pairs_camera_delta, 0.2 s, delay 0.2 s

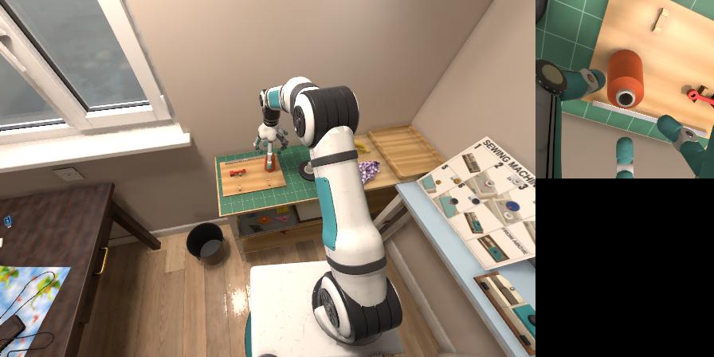R 12 -131 955, -1 60 80, -93 -29 21, 66, tips 0 -41 146, 112 -36 129, 24 33 147, -24 33 147, -112 -36 129. Camera 838, 0 -60 -80

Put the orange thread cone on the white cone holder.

position x=+0 y=+15 z=+18 rotation rx=+0.4 ry=+0.0 rz=+0.0 grip=+1 thumb thumb_x=+0 thumb_y=+0 thumb_z=+1 index index_x=+0 index_y=-1 index_z=+0 middle middle_x=+0 middle_y=+0 middle_z=+0 ring ring_x=+0 ring_y=+0 ring_z=+0 little little_x=+0 little_y=+0 little_z=+0
